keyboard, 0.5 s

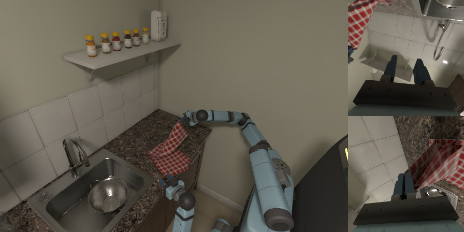R 100 705 1045, -61 57 55, 42 82 -39, 3. L -1 805 626, -60 17 78, -79 0 -61, 40. Camera 1921, 3 54 84, 100 -6 0

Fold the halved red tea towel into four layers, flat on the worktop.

R> x2
